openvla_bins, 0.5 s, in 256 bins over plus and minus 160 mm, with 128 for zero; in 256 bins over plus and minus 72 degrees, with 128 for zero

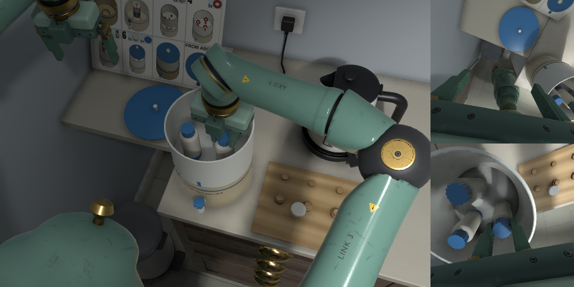R 18 -11 792, 6 50 86, 92 31 -24, 29. L -265 -180 780, 6 50 86, 99 9 -12, 110. Camera 919, -6 -50 -86

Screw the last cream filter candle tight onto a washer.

128 129 129 131 154 171 0 128 128 128 128 128 128 255
